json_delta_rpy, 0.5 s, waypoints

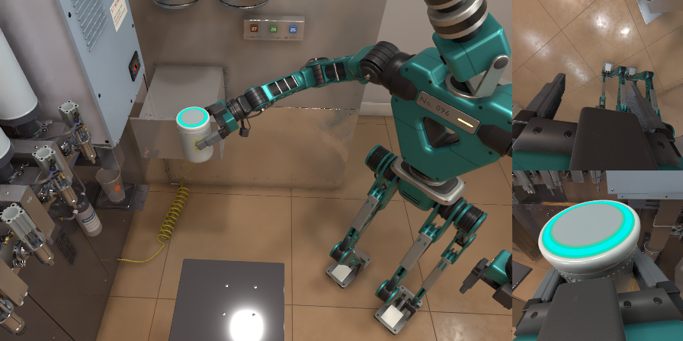R 481 -523 172, 91 -28 -31, -30 -96 0, 91. L 394 313 265, 0 0 -100, 0 -100 0, 94. Camera 931 245 1009, -44 -49 -76, -74 67 0

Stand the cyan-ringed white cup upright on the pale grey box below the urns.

{"right": {"position": {"x": -96.8, "y": -177.2, "z": -0.4}, "rotation": {"roll": 0.1, "pitch": -0.2, "yaw": -16.9}, "grip": 0.80}, "left": {"position": {"x": -0.2, "y": 0.2, "z": 0.0}}}
